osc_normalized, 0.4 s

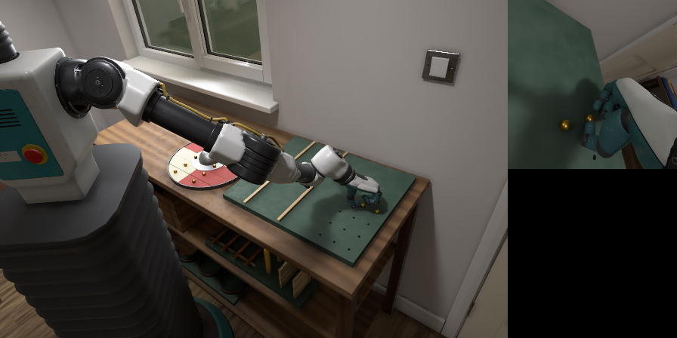R 127 -777 25, -19 -8 -98, 17 -98 5, 10, tips 17 30 107, 17 65 108, 6 43 74, -10 41 66, -22 39 59. Base. Camera -666 -513 814, 79 7 -60, 0 -99 -11

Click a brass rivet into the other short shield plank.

[0.003, 0.000, -0.021, 0.000, 0.000, 0.000, 0.79, 0.000, 0.000, 0.000, 0.000, 0.000, 0.000, 0.000, 0.000, 0.000, 0.000, 0.000, 0.000, 0.000, 0.000, 0.000, 0.000, 0.000, 0.000]
